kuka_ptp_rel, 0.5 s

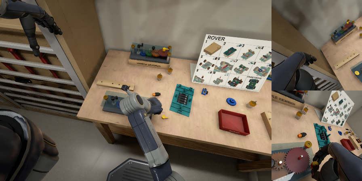R joints -77 25 36 88 -52 -101 74, 404 6 80, 0 0 -100, 71 -70 0, 16, tips 14 33 122, 23 64 124, 6 63 123, -9 40 64, -21 40 57. L joints 70 80 -31 105 74 -115 18, 405 375 434, 0 0 -100, -100 0 0, 96, tips 15 12 123, 21 -106 124, 4 -106 125, -13 -107 122, -28 -104 102. Torso joints 655. Base. Head 12 55. Camera 101 18 685, 56 12 -82, 21 -98 0

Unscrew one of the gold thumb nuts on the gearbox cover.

R: PTP_REL {A1 0.04, A2 0.23, A3 -0.14, A4 0.33, A5 -0.19, A6 -0.39, A7 -0.35}
R: GRIP(0.0)
R: SET_thumb({thumb_x -0.6, thumb_y -4.5, thumb_z 2.3})
R: SET_index({index_x 0.6, index_y 0.2, index_z 0.6})
R: SET_middle({middle_x -0.4, middle_y -0.1, middle_z 1.2})
R: SET_ring({ring_x -0.5, ring_y 0.3, ring_z -4.8})
R: SET_little({little_x -0.5, little_y 0.6, little_z -3.8})
L: PTP_REL {A1 0.02, A2 0.00, A3 0.03, A4 0.08, A5 0.04, A6 -0.04, A7 0.06}
